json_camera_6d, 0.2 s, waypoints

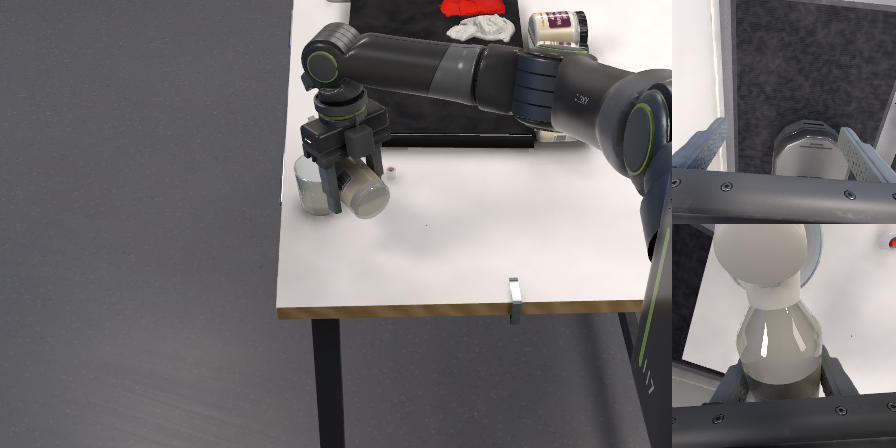R 26 -41 1533, 14 83 53, 84 -39 38, 57. L -229 561 904, 4 74 67, 0 -67 74, 110. Camera 1081, -3 -74 -67
{"right": {"position": [0.026, -0.041, 1.533], "rotation": [-0.525, -0.393, 0.755, 0.839, -0.386, 0.383], "gripper": 0.057}, "left": {"position": [-0.229, 0.561, 0.904], "rotation": [-0.999, 0.026, 0.025, 0.001, -0.669, 0.743], "gripper": 0.110}}

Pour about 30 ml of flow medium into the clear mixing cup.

{"right": {"position": [0.026, -0.041, 1.533], "rotation": [-0.525, -0.393, 0.755, 0.839, -0.386, 0.383], "gripper": 0.052}, "left": {"position": [-0.229, 0.561, 0.904], "rotation": [-0.999, 0.025, 0.024, 0.001, -0.670, 0.742], "gripper": 0.110}}
